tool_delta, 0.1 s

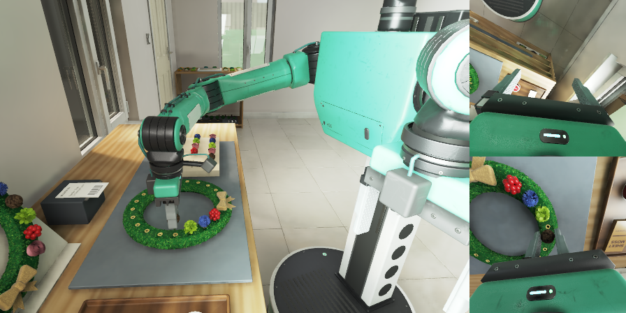R -141 397 498, 0 100 0, 12 0 -99, 28. L 193 232 225, 0 100 0, 35 0 -94, 110. Base. Camera 485, 0 43 90, 100 -1 0

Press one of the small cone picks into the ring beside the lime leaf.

R501502506500500500472 L500500500 B500500500
